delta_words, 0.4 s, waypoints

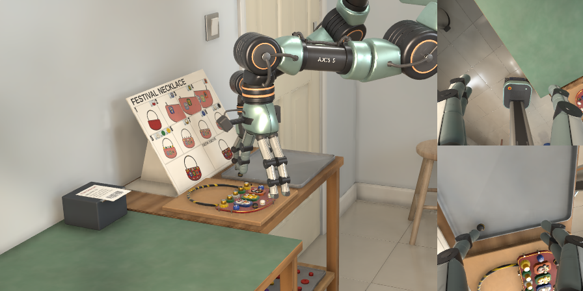R 76 652 1944, 10 99 -7, 81 -12 -57, 105, tips 0 -62 146, 12 59 147, -12 60 147. L 59 455 1286, 0 100 0, -41 0 91, 126, tips 0 75 145, 12 -74 147, -12 -74 147. Base. Camera 699, -1 29 96, 100 4 0

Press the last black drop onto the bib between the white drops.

R left 36 down 9 away 27 tipaway 3 ccw 6 tipleft 5 close 27t500510500i500481495m500482498 L near 1 tipaway 0 B500500500
